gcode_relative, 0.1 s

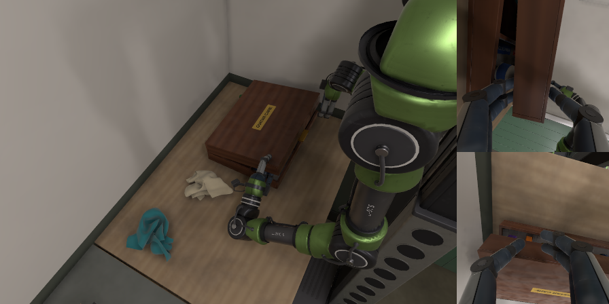R 249 -294 143, 12 0 -99, -31 95 -4, 25, tips 0 -21 145, 12 20 147, -12 21 147. L 329 2 106, 7 -98 -20, 16 -19 97, 44, tips 0 31 145, 12 -31 146, -12 -29 147. Base. Camera 114 593 983, 33 -52 -79, -87 -49 -3

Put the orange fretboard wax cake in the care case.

T1 G91 G1 X0.0 Y0.0 Z0.0 A0.0 B0.0 C0.0 S24.1
T2 G91 G1 X0.0 Y0.0 Z0.0 A0.0 B0.0 C0.0 S28.9
